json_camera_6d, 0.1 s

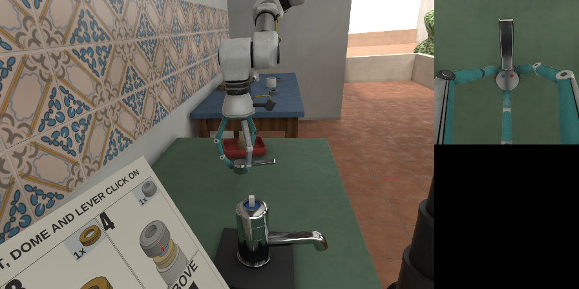R 67 57 762, 8 92 39, -68 34 -65, 39, tips 0 -24 199, 23 14 199, -23 14 199. Base. Camera 426, -8 -92 -39
{"arm": {"position": [0.067, 0.057, 0.762], "rotation": [0.729, 0.208, -0.652, -0.679, 0.336, -0.653], "gripper": 0.039, "thumb": [0.000, -0.024, 0.199], "index": [0.023, 0.014, 0.199], "middle": [-0.023, 0.014, 0.199]}, "base": [0.000, 0.000, 0.000]}

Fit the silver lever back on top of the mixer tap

{"arm": {"position": [0.062, 0.015, 0.714], "rotation": [0.733, 0.206, -0.649, -0.676, 0.337, -0.656], "gripper": 0.024, "thumb": [0.000, -0.010, 0.195], "index": [0.005, 0.003, 0.193], "middle": [-0.004, 0.002, 0.193]}, "base": [0.000, 0.000, 0.000]}
